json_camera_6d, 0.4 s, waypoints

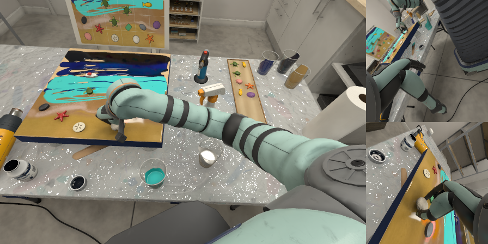R -214 6 561, 2 41 91, -95 -27 14, 18, tips 13 17 104, 13 60 106, 6 36 57. L -586 346 348, 1 60 80, -66 61 -45, 81, tips 13 16 100, 18 -95 101, 3 -95 102. Base. Head -25 50. Camera 611, 5 -56 -83
{"right": {"position": [-0.214, 0.006, 0.561], "rotation": [-0.304, 0.873, -0.382, -0.952, -0.269, 0.144], "gripper": 0.018, "thumb": [0.013, 0.017, 0.104], "index": [0.013, 0.060, 0.106], "middle": [0.006, 0.036, 0.057]}, "left": {"position": [-0.586, 0.346, 0.348], "rotation": [0.755, 0.520, -0.399, -0.655, 0.607, -0.450], "gripper": 0.081, "thumb": [0.013, 0.016, 0.100], "index": [0.018, -0.095, 0.101], "middle": [0.003, -0.095, 0.102]}, "base": [0.000, 0.000, 0.000], "head": [-0.435, 0.874]}

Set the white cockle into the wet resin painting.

{"right": {"position": [-0.219, 0.012, 0.558], "rotation": [-0.161, 0.883, -0.440, -0.987, -0.150, 0.059], "gripper": 0.004, "thumb": [0.014, 0.023, 0.104], "index": [0.013, 0.055, 0.105], "middle": [0.006, 0.036, 0.057]}, "left": {"position": [-0.586, 0.346, 0.348], "rotation": [0.755, 0.520, -0.399, -0.655, 0.606, -0.451], "gripper": 0.081, "thumb": [0.013, 0.017, 0.100], "index": [0.018, -0.095, 0.101], "middle": [0.003, -0.095, 0.102]}, "base": [0.000, 0.000, 0.000], "head": [-0.432, 0.873]}
